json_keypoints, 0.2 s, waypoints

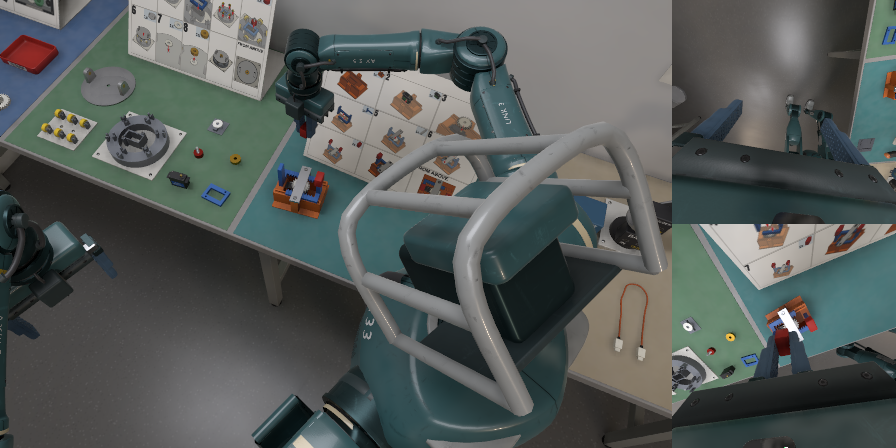R 541 -237 206, -1 -1 -100, -98 -19 1, 16. L 444 302 386, -1 0 -100, 1 -100 0, 110. Base. Camera 40 243 1040, 31 -38 -87, -72 -69 4
{"right": {"points": [542.3, -235.6, 326.3, 558.9, -233.2, 206.1, 523.4, -240.1, 206.5]}, "left": {"points": [445.5, 301.5, 506.4, 445.1, 236.6, 386.3, 443.8, 366.6, 386.5]}, "base": [0.0, 0.0, 0.000]}

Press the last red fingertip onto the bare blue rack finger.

{"right": {"points": [558.2, -195.4, 303.9, 566.9, -193.5, 183.8, 547.6, -200.1, 184.1]}, "left": {"points": [445.5, 301.5, 506.5, 445.1, 236.6, 386.4, 443.7, 366.6, 386.5]}, "base": [0.0, 0.1, 0.000]}
